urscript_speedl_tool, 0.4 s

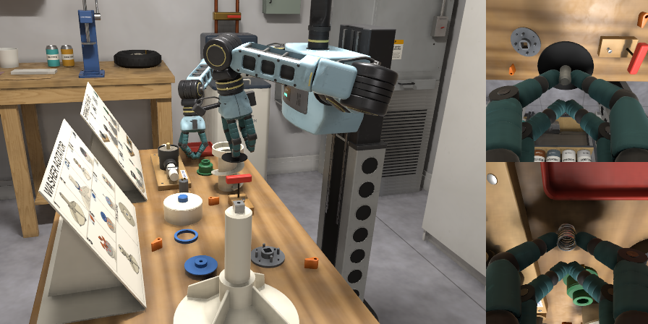R -156 532 1415, 6 98 -20, 96 0 28, 14, tips 18 -15 131, 19 15 131, -19 7 131, -19 -5 131. L 6 337 948, 20 98 5, -27 0 96, 7, tips 19 10 130, 19 -14 131, -19 -7 130, -19 4 130. Base. Camera 568, 1 37 93, 100 -2 0

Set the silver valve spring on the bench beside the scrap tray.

speedl(in_tool([0.002, -0.002, 0.015, 0.00, 0.00, 0.00]), a=5) # right
rq_move(255) # right
set_thumb([0.000, 0.000, 0.000]) # right
set_index([0.000, 0.000, 0.000]) # right
set_middle([0.000, 0.000, 0.000]) # right
set_ring([0.000, 0.000, 0.000]) # right
speedl(in_tool([0.000, 0.000, 0.000, 0.00, 0.00, 0.00]), a=5) # left
rq_move(255) # left
set_thumb([0.000, 0.000, 0.000]) # left
set_index([0.000, 0.000, 0.000]) # left
set_middle([0.000, 0.000, 0.000]) # left
set_ring([0.000, 0.000, 0.000]) # left
set_base([0.000, 0.000, 0.000])
